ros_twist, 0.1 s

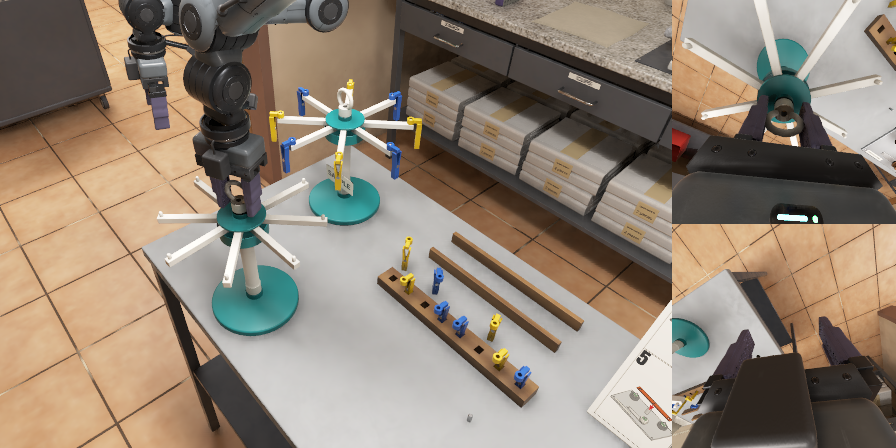R 608 -210 1024, 9 0 -100, 0 -100 0, 94. L 536 170 1050, 0 0 -100, -67 74 1, 44. Base. Camera 643 820 1594, -28 -68 -68, -92 39 0

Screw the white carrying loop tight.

right_twist: {linear: {x: 0.000, y: 0.000, z: 0.000}, angular: {x: 0.00, y: 0.00, z: 0.00}}
right_gripper: {position: 0.094}
left_twist: {linear: {x: 0.001, y: 0.000, z: 0.005}, angular: {x: 0.00, y: -0.03, z: -0.23}}
left_gripper: {position: 0.054}
cmd_vel: {linear: {x: 0.000, y: 0.000}, angular: {z: 0.00}}
